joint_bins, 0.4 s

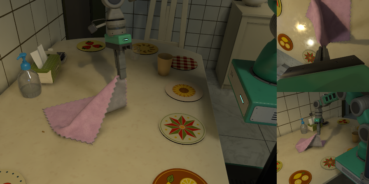R joints 6 34 20 66 -29 68 -18, 585 35 919, -16 20 -97, 61 -75 -26, 4. Torso joints 542. Camera 455 792 1357, 7 -83 -55, -99 -12 5

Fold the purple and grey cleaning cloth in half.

142 162 126 102 135 124 113 0 128
